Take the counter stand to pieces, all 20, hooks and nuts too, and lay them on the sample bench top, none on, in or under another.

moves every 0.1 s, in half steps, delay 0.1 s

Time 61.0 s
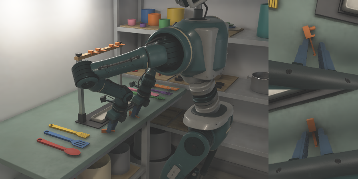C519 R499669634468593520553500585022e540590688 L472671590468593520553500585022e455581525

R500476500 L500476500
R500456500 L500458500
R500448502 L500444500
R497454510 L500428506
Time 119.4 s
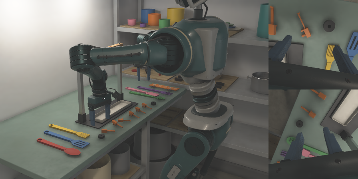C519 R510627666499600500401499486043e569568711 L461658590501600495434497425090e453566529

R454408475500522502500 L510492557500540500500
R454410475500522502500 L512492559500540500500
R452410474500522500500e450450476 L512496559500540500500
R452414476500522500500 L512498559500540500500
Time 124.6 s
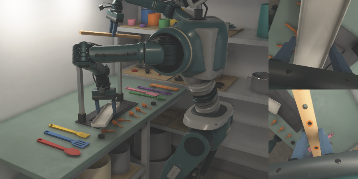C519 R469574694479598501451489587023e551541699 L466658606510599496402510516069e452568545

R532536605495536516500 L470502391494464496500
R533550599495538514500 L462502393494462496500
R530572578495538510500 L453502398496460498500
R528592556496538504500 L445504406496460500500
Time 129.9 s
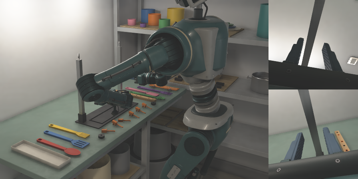C519 R488628684415502552552500585042e582598706 L444630610414502552448500414041e460593523

hold
hold
hold
R483500511 L483500509
R466500524 L466500520
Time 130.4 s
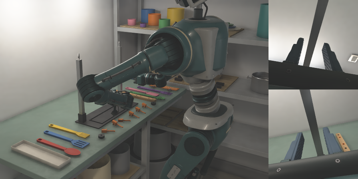C519 R487628684415500552552500585042e582599705 L444630610414500551449500414041e460594524

R453500533502502500500 L454500527
R453502533e476492500 L454502527
R464500523 L464500519
R479500514498500500460 L479500512500500500460
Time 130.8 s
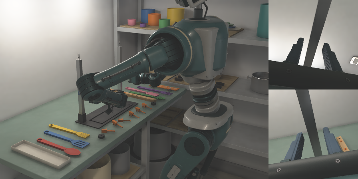C519 R479628689415500553553500585042e578598705 L436630615414500551449500414041e459593526

R492500505498500500460 L492500505500500500460
R496498504500500500461 L498498504500500500463
L498500502
R500498500 L500498500
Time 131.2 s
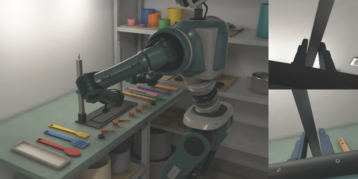C519 R476628691415500553553500585021e576597705 L433630617414500551449500414020e459593527

R500486500 L500486500e494486500
R500470502 L500468500
R500448502 L500448500
R502438502e505472512 L500438500
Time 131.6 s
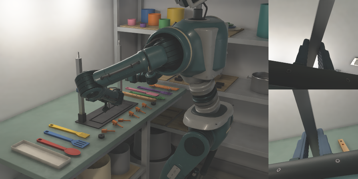C519 R476625691415500553553500585019e577596706 L433627617414500551449500414019e458590527

R500442500e503472512 L500442500
R500454500e501478508 L502454500
R500474500 L500474500
hold
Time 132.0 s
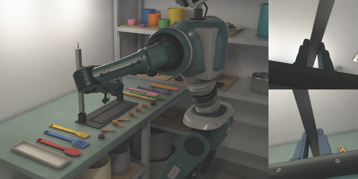C519 R476614691415500553553500585019e578591708 L433616617414500551449500414019e457586524

hold
hold
R504496502497500492500 L504498494495502492500
R508496507491500483500 L507496488487502483500
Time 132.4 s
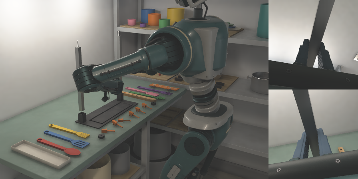C519 R476613691415501553553500585019e578591708 L433615617414500551449500414019e457585524

R509496511488500477500 L505500486482502477500
R509506515486500473500 L503514488480504472500e498466478
R509518517484498469500 L495528490478504468500
R507528517482498467500 L488540493476502468500
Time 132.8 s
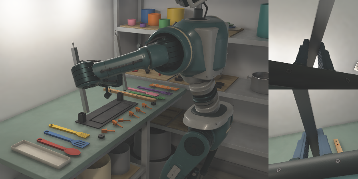C519 R478614694417521552553498585019e581586710 L433617614417523552447498415019e457580519

R505538518480500466500e501468508 L482548497476502468500
R503548520480500466500 L478552498476502468500
R501554520480502466500 L476554496476500468500
R501556518481502464500 L478554496476500468500
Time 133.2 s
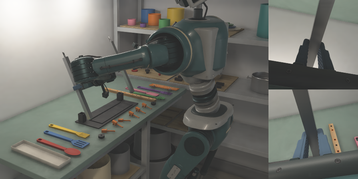C519 R479622698425547547552497586019e582580712 L429627613427550546445496417019e456575518

R499556516481502464500 L478554496476500468500e492482523
R501558516480502466500 L478552494476498468500e490478525
R503558514478502466500 L483550491476498468500
R505558512479504464500 L485548489478498468500
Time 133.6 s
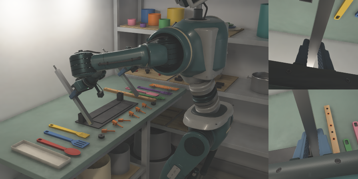C519 R478635701440570539552497585019e578578712 L425639612441573535445495417019e454572522

R505554508480504466500e463494491 L487546487478496466500
R508554507480502466500e465492491 L489546485478496466500
R510552507478502466500 L491544485480496466500
R510550505476504466500 L495546484480496466500
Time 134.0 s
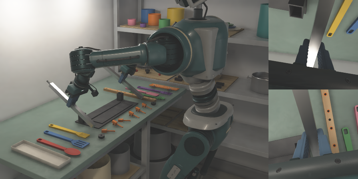C519 R479646703461588528553496585019e571577710 L422649610460589521445495417019e453570529

R512548503476504466500 L497546484480498466500
R512546503478502468500 L499544486482498469500
R512544501478500470500 L499544490486498469500
R512542497478500472500 L500542494486498471500
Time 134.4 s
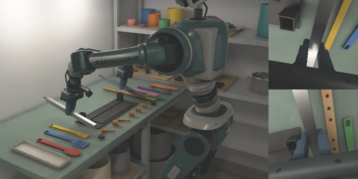C519 R482658704486598511554498584019e561581706 L422659607485599507446498416019e453574538

R511540493482502477500 L504544496488498475500
R507540492485502483500 L506542502491498481500
R504540496493500489500 L502540500
R502536498 L500536500498500496500
